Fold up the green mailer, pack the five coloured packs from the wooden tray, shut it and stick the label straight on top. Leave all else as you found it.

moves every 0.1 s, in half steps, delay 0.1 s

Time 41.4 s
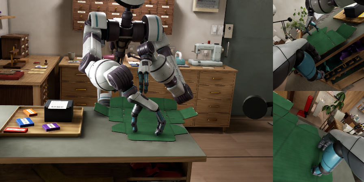C514 R520621564502600499599498487075t522510653i530606655m506605654e447574664 L516608680501599488492512599047t522476654i530409655m506408654e587631762

L503570497488502501500e529512578
L502564489482500500500e531510577
L504554481477500499500
Rt500502500 L503536469471500498500
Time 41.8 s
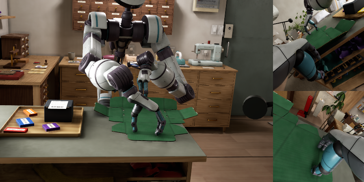C514 R520621564501600499599498487075t521510653i530606655m506605654e447575664 L516621678501598479493521597046t522476654i530409655m506409654e593633776

L503518458465500497500
L504492454467502497500
L504474454471502498500m500499501
Rt500502501 L503458456475500499500
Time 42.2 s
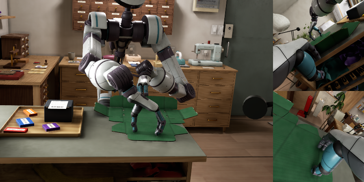C514 R520621564502600499599498487075t521510653i530606655m506605654e447575664 L517622670503590458494543590046t522476654i530409655m506409654e594634783

L500452461478500501500e501496484
L500450463477500499500m500498500e503494483
L505454464477500499500
R498522498 L504458460477500499500
